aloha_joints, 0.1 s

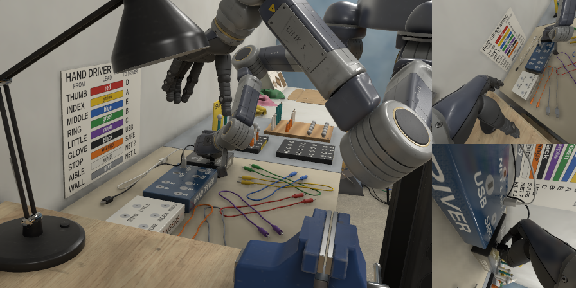R joints 47 73 -131 101 24 -109 80, 376 -381 56, -34 -75 -57, 91 -42 1, 2, tips 10 36 123, 16 60 125, 7 45 63, -11 43 56, -22 42 51. L joints 47 78 -50 99 85 -93 -9, 480 169 338, 5 1 -100, -59 81 -2, 96, tips 15 12 123, 21 -106 124, 4 -106 125, -13 -107 122, -28 -104 102. Torso joints 600. Base. Camera 578 980 500, -15 -95 -28, -99 14 6
[0.828, 1.356, -0.866, 1.728, 1.490, -1.627, -0.165, 1.00, 0.015, 0.012, 0.123, 0.021, -0.106, 0.124, 0.004, -0.106, 0.125, -0.013, -0.107, 0.122, -0.028, -0.104, 0.102, 0.825, 1.270, -2.286, 1.766, 0.425, -1.906, 1.402, 0.02, 0.010, 0.036, 0.123, 0.016, 0.060, 0.125, 0.007, 0.045, 0.063, -0.011, 0.043, 0.056, -0.022, 0.042, 0.051, 0.600, 0.000, 0.000, 0.000]

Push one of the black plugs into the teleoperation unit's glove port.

[0.824, 1.360, -0.866, 1.725, 1.490, -1.627, -0.163, 1.00, 0.015, 0.012, 0.123, 0.021, -0.106, 0.124, 0.004, -0.106, 0.125, -0.013, -0.107, 0.122, -0.028, -0.104, 0.102, 0.832, 1.265, -2.296, 1.758, 0.423, -1.883, 1.403, 0.00, 0.018, 0.061, 0.112, 0.021, 0.032, 0.112, 0.007, 0.045, 0.064, -0.011, 0.043, 0.056, -0.021, 0.042, 0.051, 0.600, 0.000, 0.000, 0.000]
